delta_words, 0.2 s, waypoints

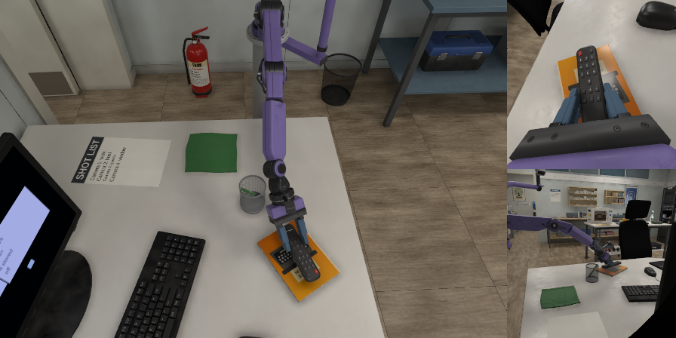R 121 870 416, 28 72 -63, -91 0 -41, 45. Camera 924, 0 79 61, 100 -1 0

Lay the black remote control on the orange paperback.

R right 1 down 12 near 1 close 8
